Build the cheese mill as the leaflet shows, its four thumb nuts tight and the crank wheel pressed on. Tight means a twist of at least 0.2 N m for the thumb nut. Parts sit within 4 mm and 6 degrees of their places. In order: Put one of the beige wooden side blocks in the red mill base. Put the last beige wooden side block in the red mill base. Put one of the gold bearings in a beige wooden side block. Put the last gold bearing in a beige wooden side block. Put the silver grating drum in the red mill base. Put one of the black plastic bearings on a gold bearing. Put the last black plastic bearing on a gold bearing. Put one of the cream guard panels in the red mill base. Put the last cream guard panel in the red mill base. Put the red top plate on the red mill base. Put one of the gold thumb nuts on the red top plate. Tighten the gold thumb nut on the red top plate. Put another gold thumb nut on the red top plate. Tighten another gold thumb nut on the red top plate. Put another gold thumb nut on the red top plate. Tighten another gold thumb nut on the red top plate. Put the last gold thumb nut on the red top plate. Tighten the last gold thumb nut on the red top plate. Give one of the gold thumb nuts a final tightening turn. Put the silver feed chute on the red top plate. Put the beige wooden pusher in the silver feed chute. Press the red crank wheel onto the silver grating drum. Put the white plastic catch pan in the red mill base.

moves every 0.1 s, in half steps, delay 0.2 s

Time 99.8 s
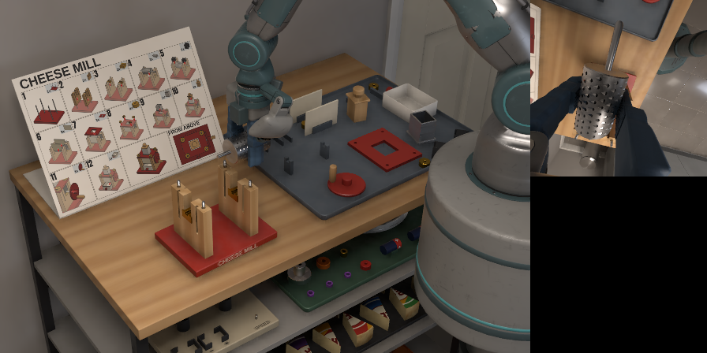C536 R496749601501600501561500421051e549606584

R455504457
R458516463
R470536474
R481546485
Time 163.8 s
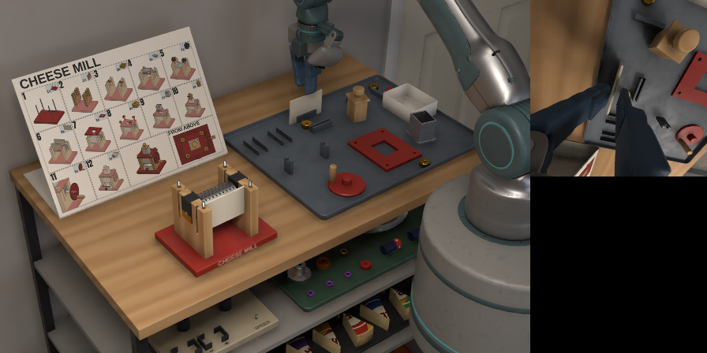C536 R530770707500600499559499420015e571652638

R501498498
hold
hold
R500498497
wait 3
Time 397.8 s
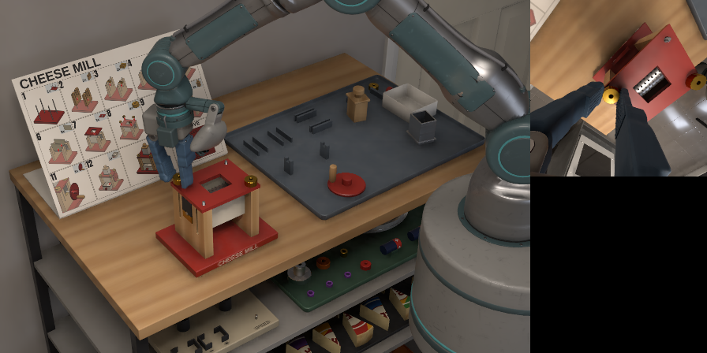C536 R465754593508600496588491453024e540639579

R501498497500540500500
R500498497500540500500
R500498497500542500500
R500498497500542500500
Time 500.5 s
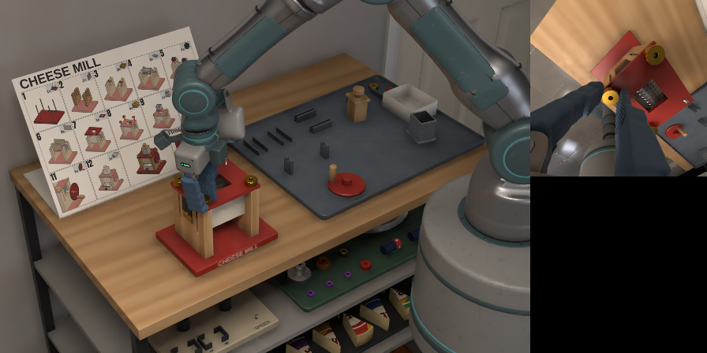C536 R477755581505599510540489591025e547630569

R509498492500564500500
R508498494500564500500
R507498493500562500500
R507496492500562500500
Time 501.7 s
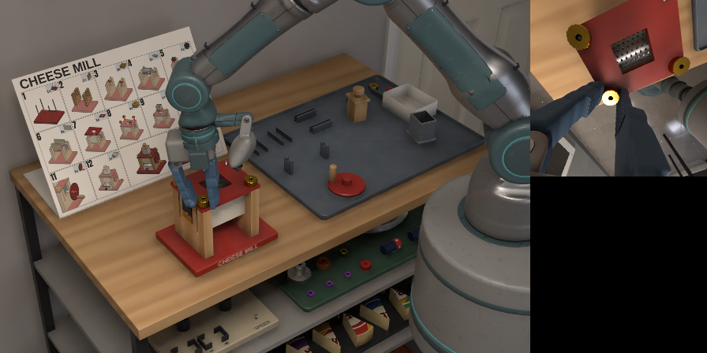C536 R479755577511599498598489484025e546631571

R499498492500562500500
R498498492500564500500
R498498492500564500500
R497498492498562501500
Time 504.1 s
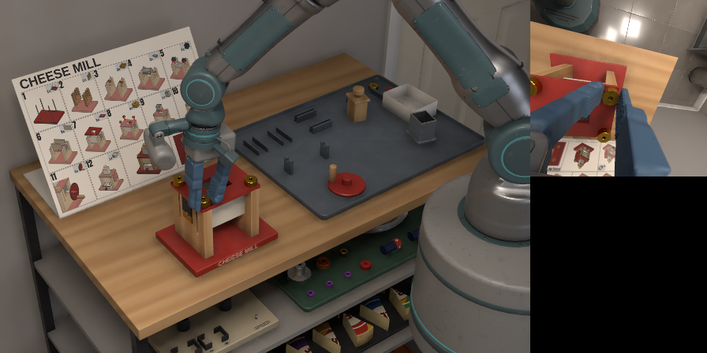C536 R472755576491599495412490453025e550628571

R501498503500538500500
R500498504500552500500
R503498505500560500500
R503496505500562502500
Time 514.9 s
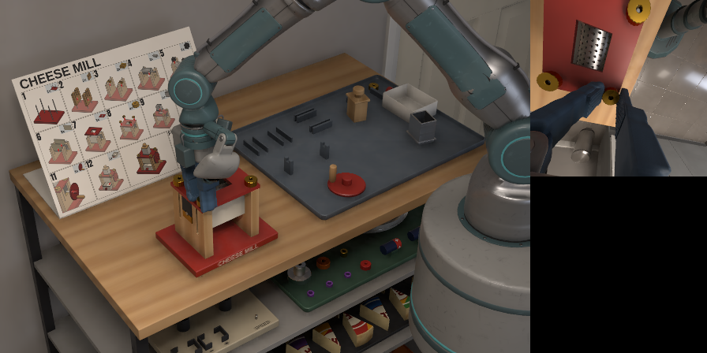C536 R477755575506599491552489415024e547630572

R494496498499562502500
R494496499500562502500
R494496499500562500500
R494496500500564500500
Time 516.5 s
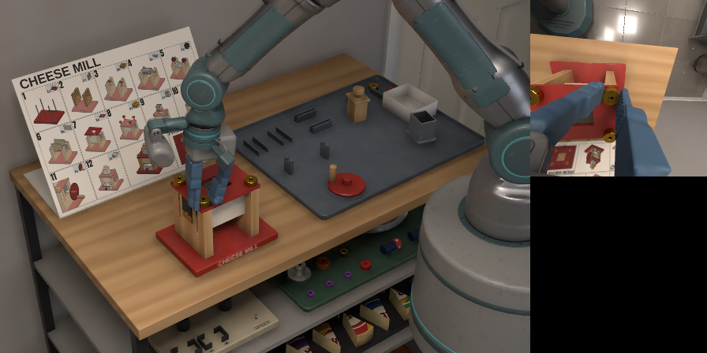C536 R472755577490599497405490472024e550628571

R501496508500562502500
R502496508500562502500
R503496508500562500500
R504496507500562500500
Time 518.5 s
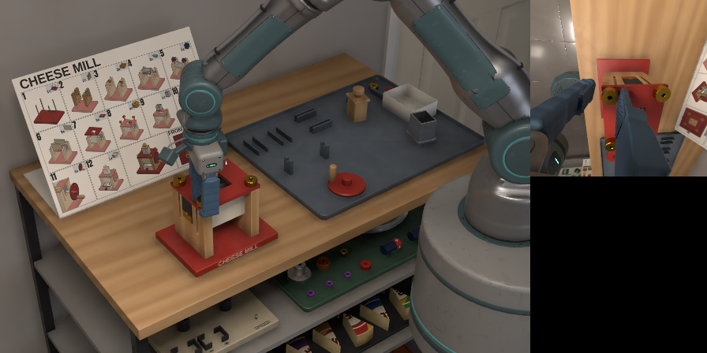C536 R474755581496599510465489593034e549629569

R502496501
R501496504
R499496504500482500500
R496498501500452500500
R493498495500428500500
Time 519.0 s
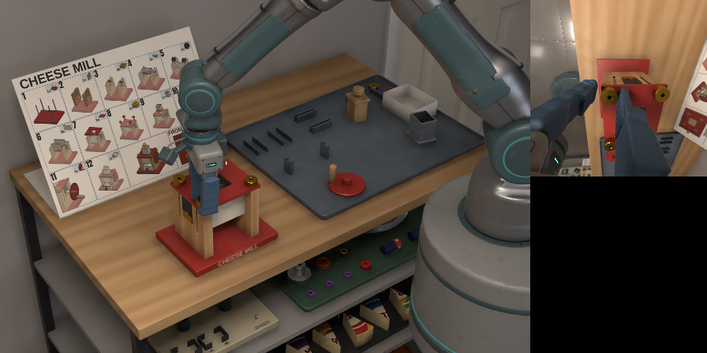C536 R474755582496599510463489592034e549629569

R493498492500420500500
R495496489500420500500
R497496489500420500500
R497496490500420503500
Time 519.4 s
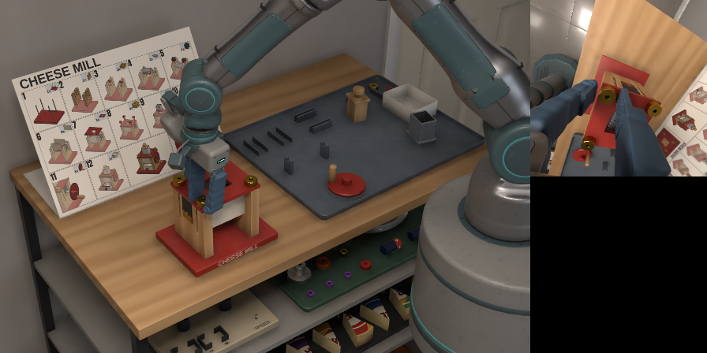C536 R472755581493599507423490563034e549628570

R499496489499420503500
R501496487500420500500
R503496485500420500500
R503498486500420500500
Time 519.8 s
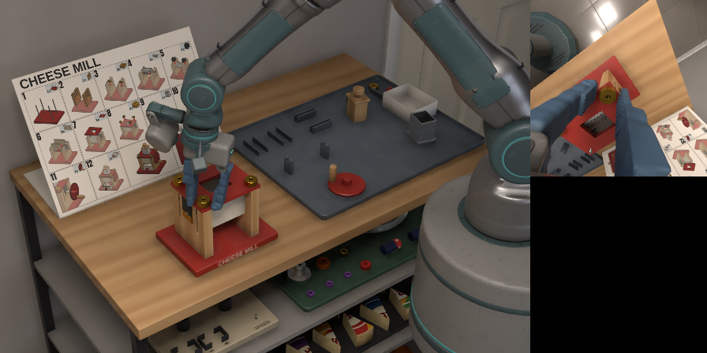C536 R471755579489599502401489511034e550628570

R507498488500420500500
R508498490498420500500
R509496488498420499500
R510496490500420500500
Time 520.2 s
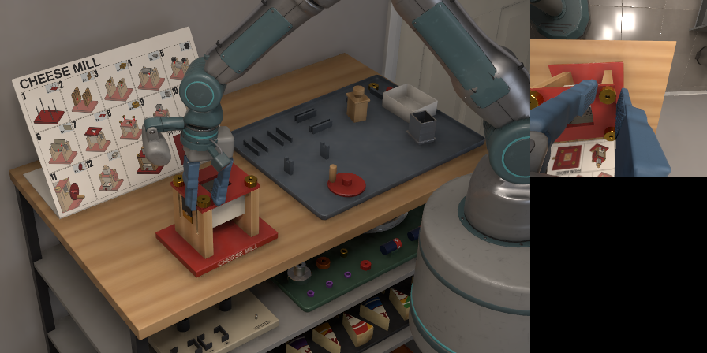C536 R471755576490599496411490455034e549628571

R512496491500420500500
R513498493499420501500
R515498494498420501500
R516498496500420500500
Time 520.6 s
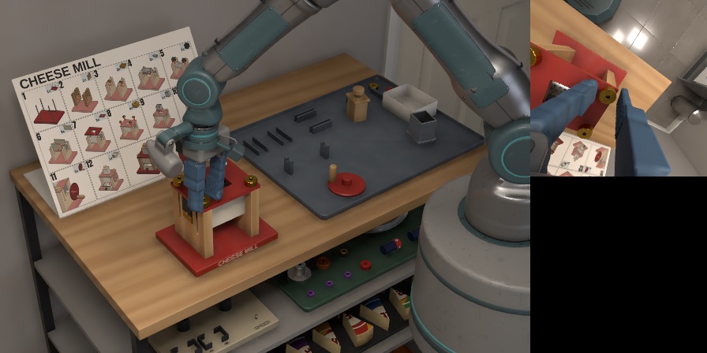C536 R473754574495599491450490414034e549629571

R516496498500420500500
R515498501500420500500
R516498501500422498500
R514498501500422498500
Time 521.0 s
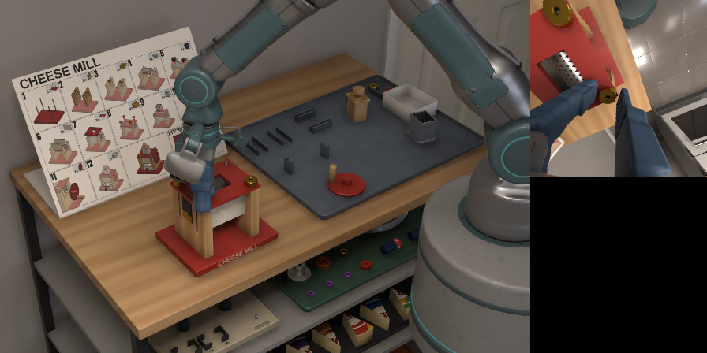C536 R475754573500599489506489401034e548629572

R514498503500420500500
R513498505500420500500
R512496507500420500500
R510496510500420500500
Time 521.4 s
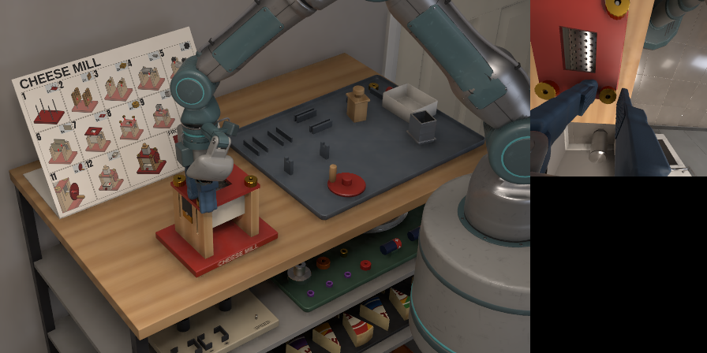C536 R478755574506599491559489420034e547630571

R508496512500420500500
R508498511500420500500
R505496511500420500500
R506496511500422500500
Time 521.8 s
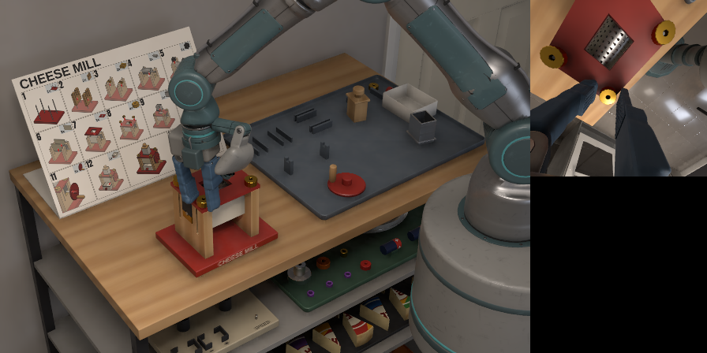C536 R479755576510599496593489466034e547631571

R504498511500422502500
R502498510502420502500
R497498510502420500500
R496498509500420500500
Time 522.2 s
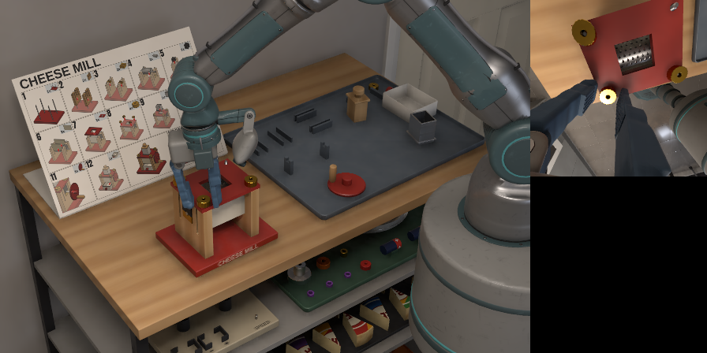C536 R480755579510599502597490522034e547630570

R493498510500420500500
R493496507502420501500
R492496504502422501500
R496498501500438500500
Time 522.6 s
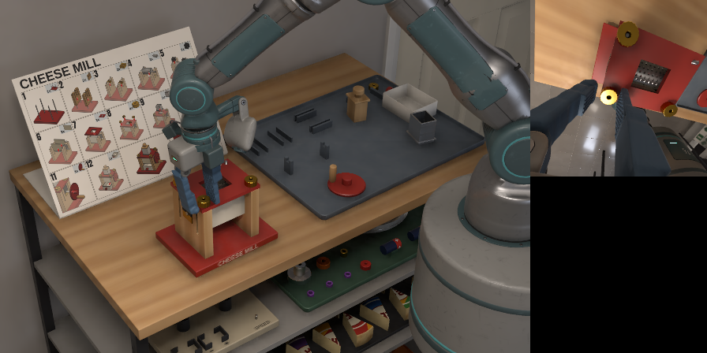C536 R478755581508599507569489572034e547630569

R500498500500468500500
R502498499
hold
hold
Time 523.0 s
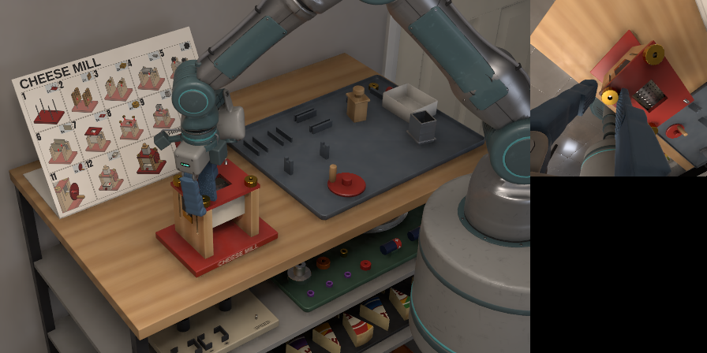C536 R477755581505599510539489591034e547630569

hold
R502496499500500500492
hold
hold
hold
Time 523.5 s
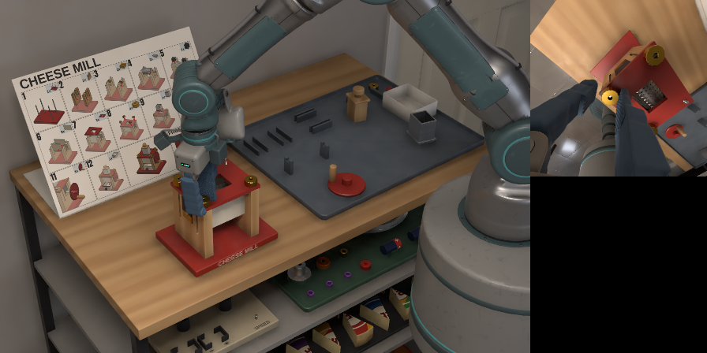C536 R477755581505599510539489591026e547630569

R504496498500500500474
hold
hold
hold
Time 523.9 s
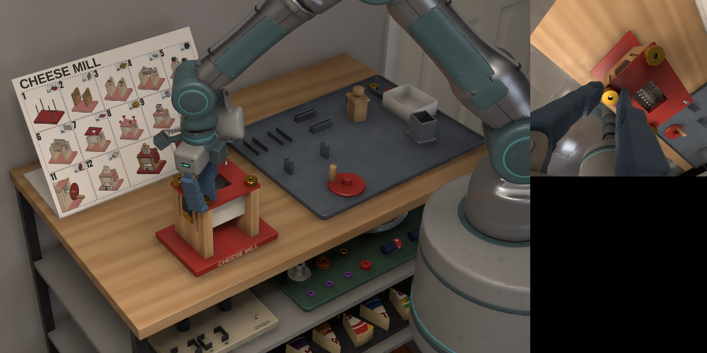C536 R477755581505599510539489591025e547630569

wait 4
R505496497500526500500
R509496496501552502500
R508496493501564502500
R510496493500564500500
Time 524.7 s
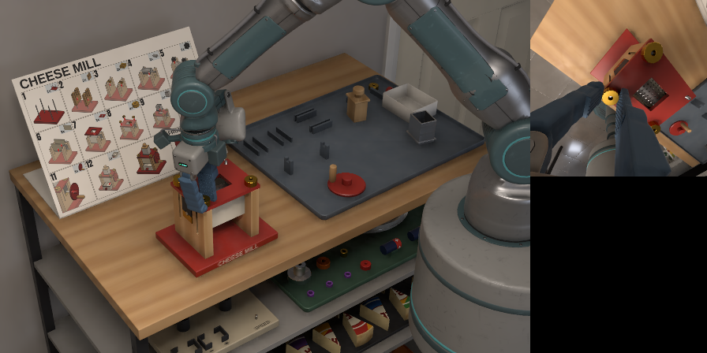C536 R477755581506599509555489583025e547630569

R506496492499562499500
R505496491500562500500
R506496492500562500500
R505496491499564502500
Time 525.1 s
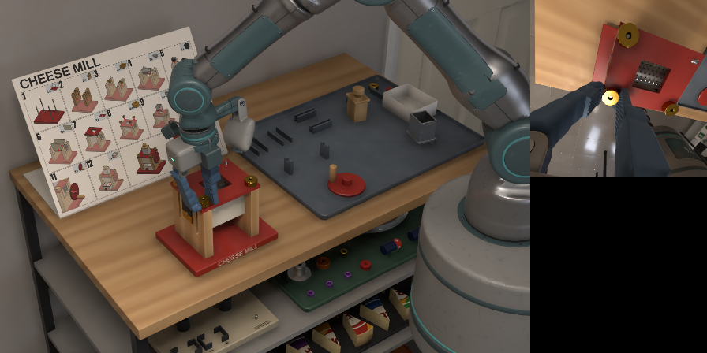C536 R478755580510599506586489550025e546631570

R504496489499564502500
R504496491500562500500
R504496488500562500500
R502496490498562500500
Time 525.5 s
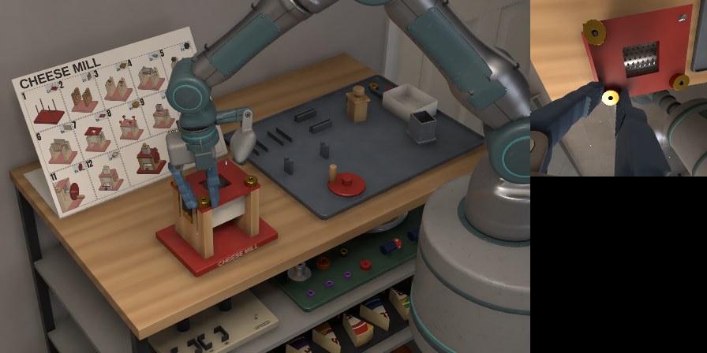C536 R479755578511599501599489507025e546631570

R501496490498562500500
R500496490500562500500
R499496490500564500500
R498496490500564500500
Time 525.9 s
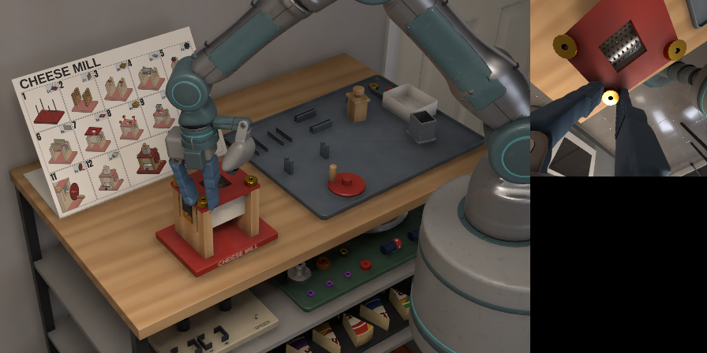C536 R478755576510599496590489457025e546631571

R496496490498562501500
R497496492498562501500
R496496493499562501500
R495496493500562500500
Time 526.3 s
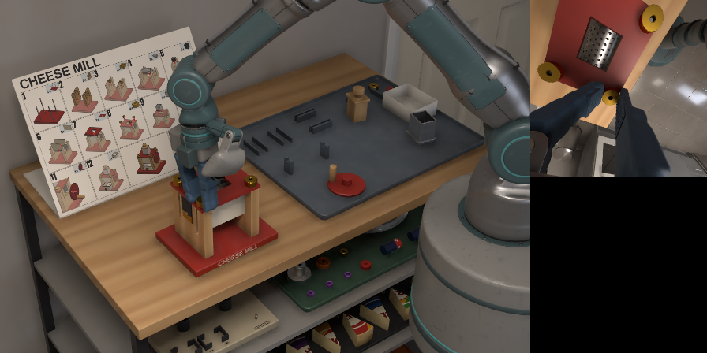C536 R478755575507599492565489425025e547631572

R496496495500562500500
R495496496500562500500
R495496496499564502500
R495496497500564502500
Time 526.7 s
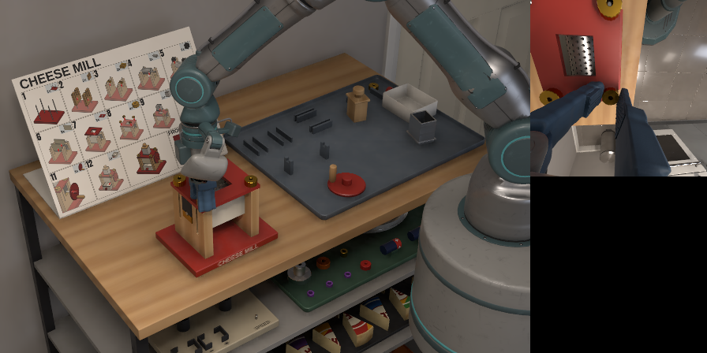C536 R476755575503599489526489404025e547630572

R494496497500562500500
R494496498500562500500
R494496499500562502500
R494496499500562502500
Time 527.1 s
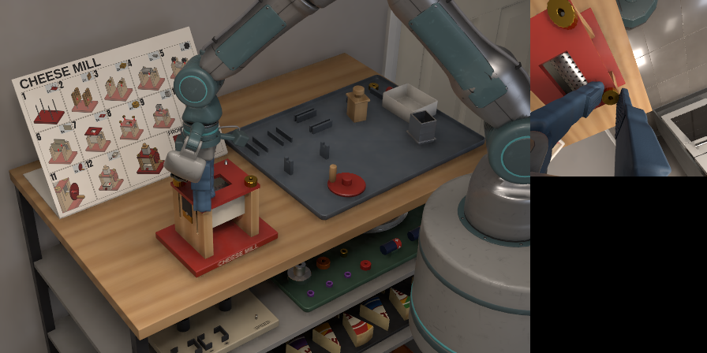C536 R475755575498599489481489403025e548629572

R494496502500564500500
R495496503500564500500
R495496503501562502500
R495496504501562502500
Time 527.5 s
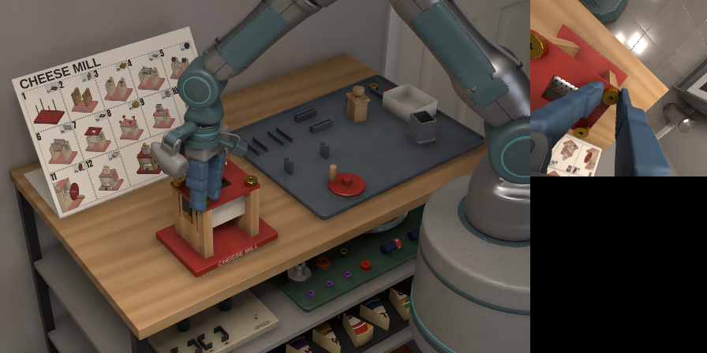C536 R473755575494599491439489421025e549629572

R496496504500562500500
R496496505500564500500
R497496505502564501500
R498496505502562501500
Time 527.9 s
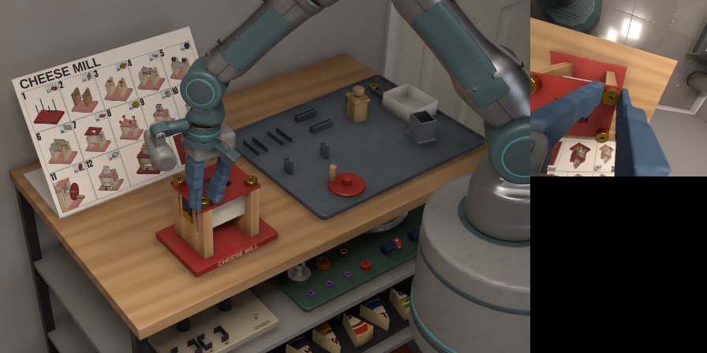C536 R472755576491599495411490456025e550628571

R498496506500562500500
R501496506500562502500
R502496506500564502500
R502496508500564500500
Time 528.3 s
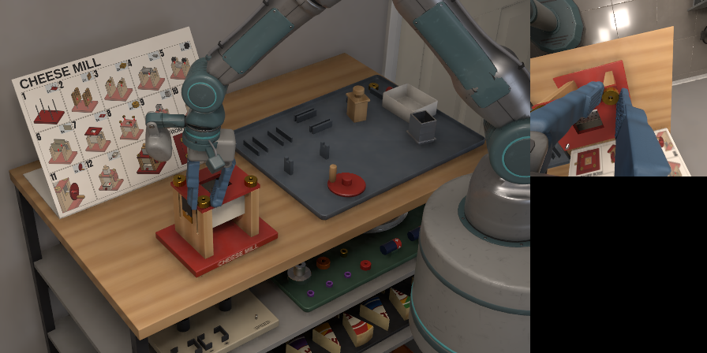C536 R472755578490599500401490500025e550628570

R503496508500562500500
R504496507502562501500
R505496507503562501500
R506496506500564500500
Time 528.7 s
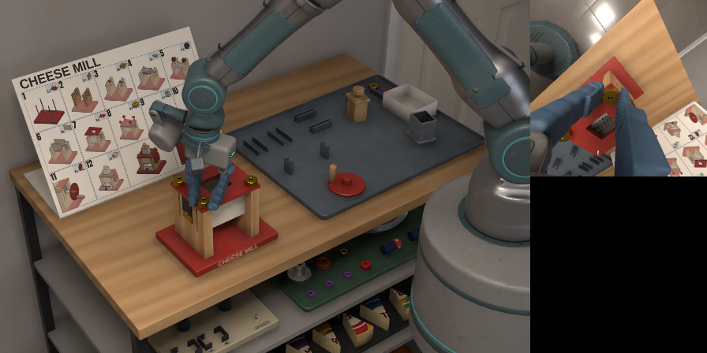C536 R472755579491599505411490544025e550628570

R506496505500564500500
R507496505500564500500
R507496504501562501500
R508496503502558501500
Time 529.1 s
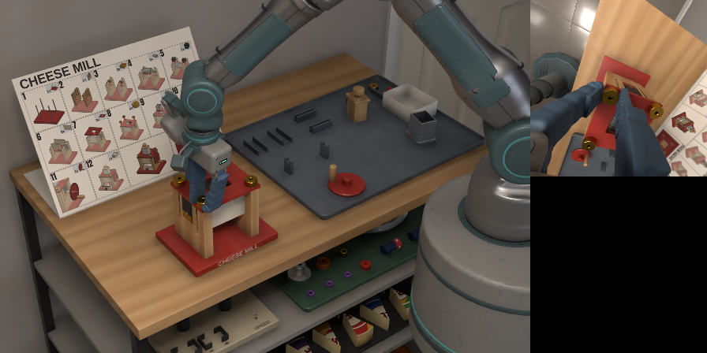C536 R473755581494599508440490579025e549628569

R506496501500538500500
hold
hold
hold
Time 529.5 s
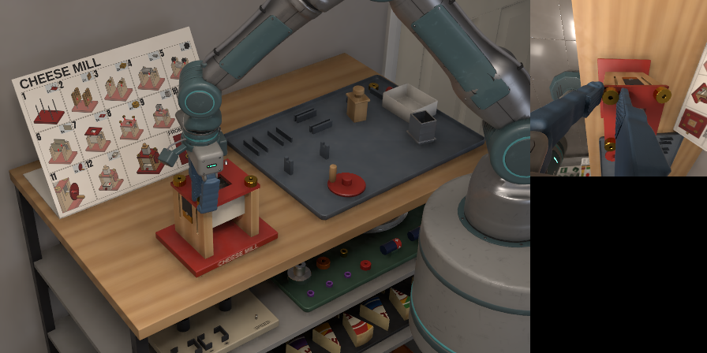C536 R474755581497599510464490593025e549629569

R502496501499500502514
R502496501499500502509
hold
hold
hold
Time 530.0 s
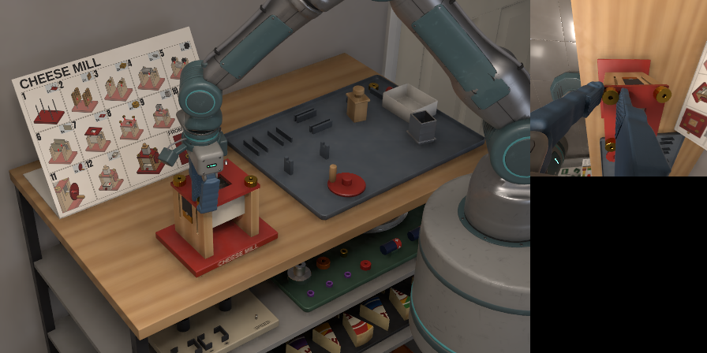C536 R474755581496599510464490593025e549629569

hold
hold
hold
hold
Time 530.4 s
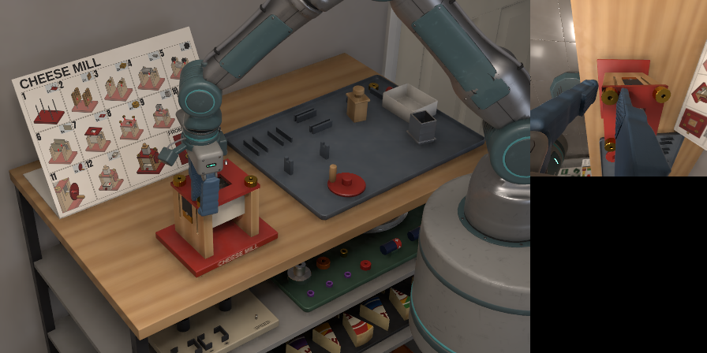C536 R474755581496599510464490593034e549629569

R501498504
R499498504500482500500
R496496501500452500500
R494496493502430501500
R494496490502422501500
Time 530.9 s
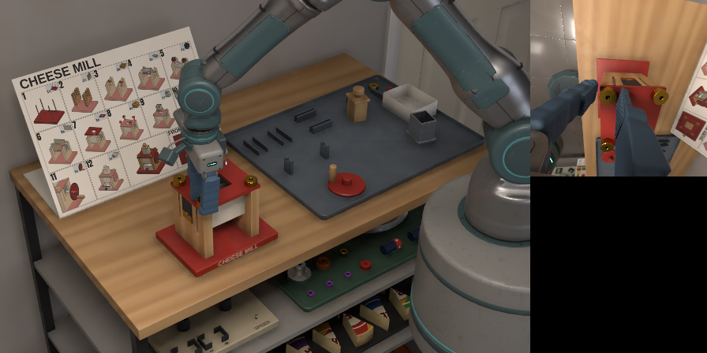C536 R473755582495599509450490586034e549629569

R495496489500420500500
R496496490500420500500
R497496490498420501500
R500498488498420501500
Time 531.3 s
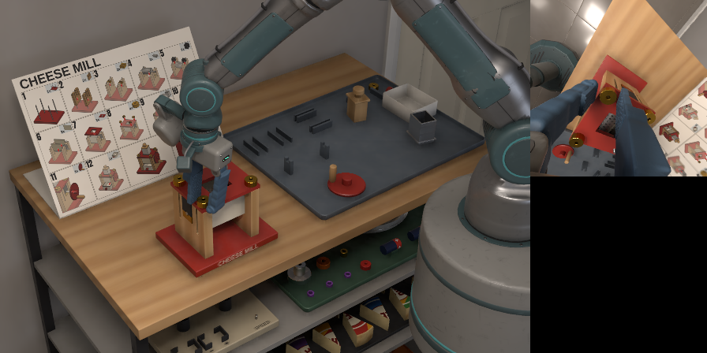C536 R471755580491599505412489545034e549628570

R502498489500420500500
R503498487500420500500
R503496486500420500500
R507496488500420500500
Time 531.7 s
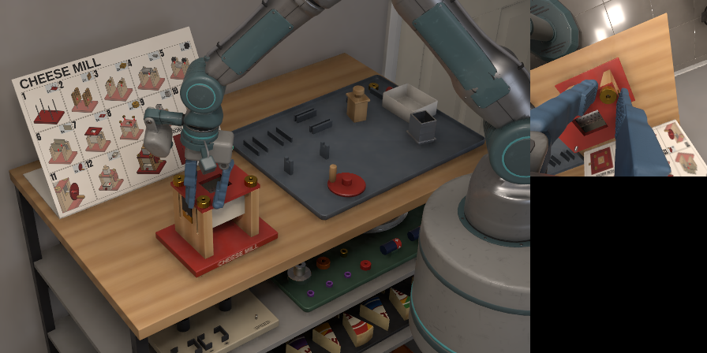C536 R471755577490599499401490490034e550628570

R508496490500420500500
R509498488497420501500
R510498490497420501500
R513498492500420500500
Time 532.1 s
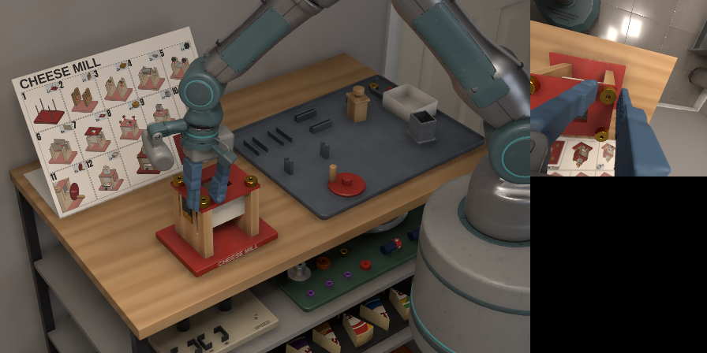C536 R472755575492599494423489437034e549628571

R514496494500420500500
R514496495500420500500
R514498497500420500500
R516498496500420500500
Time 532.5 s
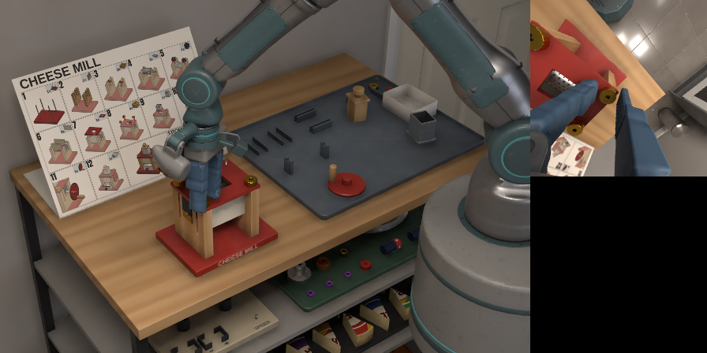C536 R474755574496599490470489405034e549629572

R516498499500420500500
R516496499500420500500
R514496501500420500500
R513496505500420500500
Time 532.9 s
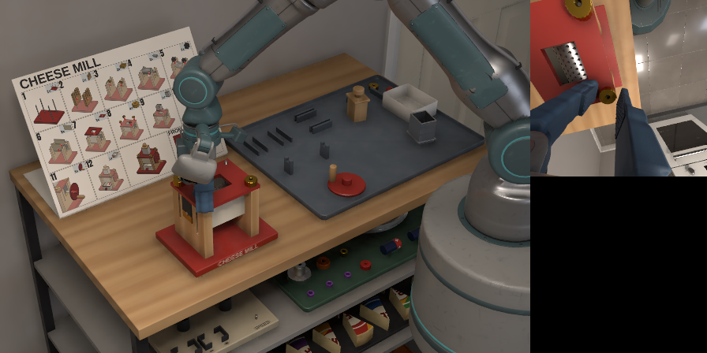C536 R477755573502599490527489404034e548629572

R512498507500420500500
R513498510501420498500
R511498509501420498500
R508496509500422500500
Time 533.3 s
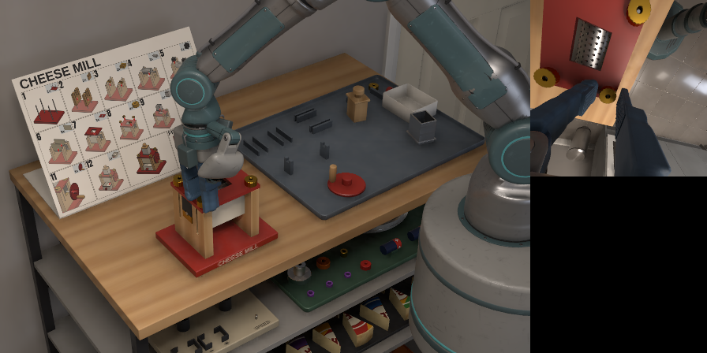C536 R479755575508599493575489435034e547630571

R507496510500422500500
R506498513500420500500
R504498511500420500500
R502498512500420500500
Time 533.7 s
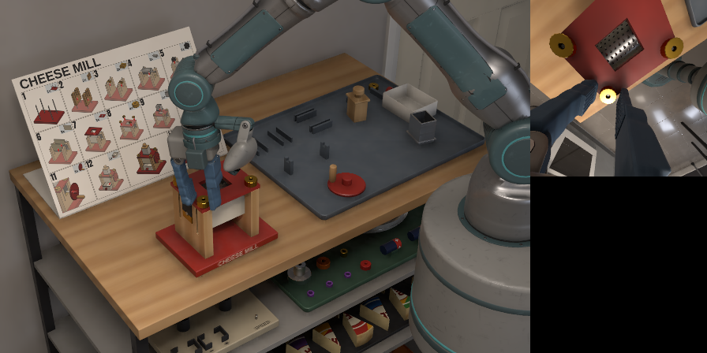C536 R480755577511599498598489486034e547631571

R500498510500420500500
R499498510502420500500
R497498510502422501500
R494496508500422500500
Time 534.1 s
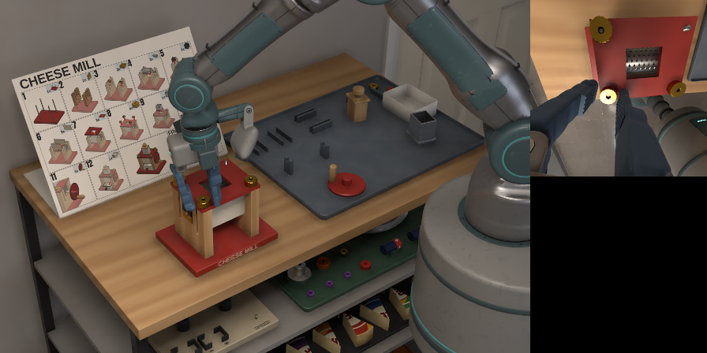C536 R479755580510599504590489543034e547631570

R493496507500420500500
R492496504499420502500
R493496501501438501500
R499496498501468502500
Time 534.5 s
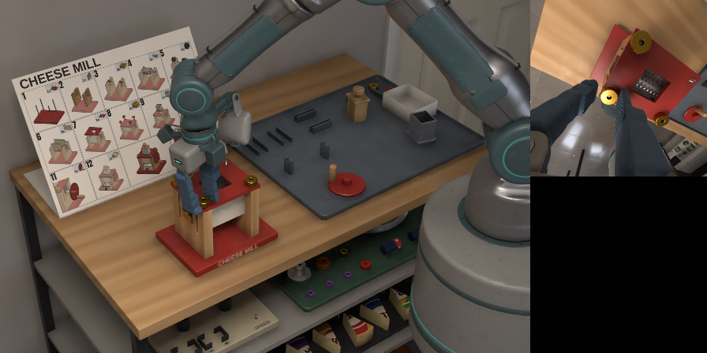C536 R477755581506599509552489585034e547630569

hold
hold
hold
hold
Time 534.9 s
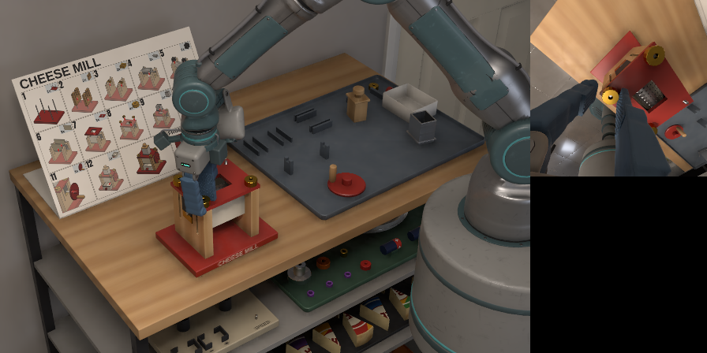C536 R477755581504599510539489591034e547630569

R502498499500500500492
hold
hold
hold
R504498498500502500474
